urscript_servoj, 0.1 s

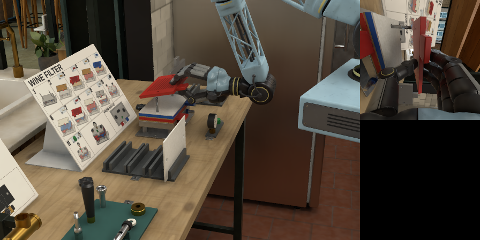R joints -1 63 -20 131 154 108 -170, 708 -49 158, 95 30 -2, 1 1 100, 4, tips 0 -16 175, 30 10 177, 0 11 177, -30 12 177. Torso joints 629. Camera -209 1205 684, 54 -74 -39, -81 -58 -2
servoj([-0.0202, 1.0984, -0.3450, 2.2927, 2.6826, 1.8908, -2.9691])
rq_move(249)
set_thumb([0.000, -0.016, 0.175])
set_index([0.030, 0.010, 0.177])
set_middle([0.000, 0.011, 0.177])
set_ring([-0.030, 0.012, 0.177])
set_torso([0.629])

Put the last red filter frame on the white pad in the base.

servoj([-0.0173, 1.1152, -0.3398, 2.2815, 2.6796, 1.9079, -2.9714])
rq_move(255)
set_thumb([0.000, 0.012, 0.159])
set_index([0.030, -0.006, 0.170])
set_middle([0.000, -0.002, 0.171])
set_ring([-0.030, -0.001, 0.172])
